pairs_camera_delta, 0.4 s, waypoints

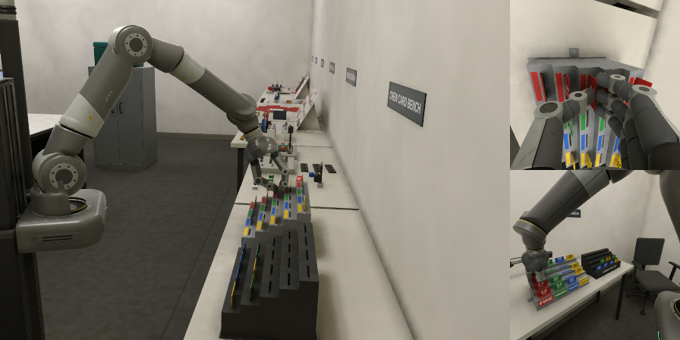R 76 52 1518, 43 88 20, 90 -40 -17, 0, tips 0 -12 175, 30 9 178, 0 9 178, -30 9 178. Base. Camera 567, 2 -97 -26

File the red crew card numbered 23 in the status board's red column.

position x=+0 y=-6 z=-2 rotation rx=-0.1 ry=+0.0 rz=-0.1 grip=+5 thumb thumb_x=+0 thumb_y=-4 thumb_z=+0 index index_x=+0 index_y=+4 index_z=+0 middle middle_x=+0 middle_y=+4 middle_z=+0 ring ring_x=+0 ring_y=+5 ring_z=+0 | base forward=+0 left=+0 turn_left=+0.0
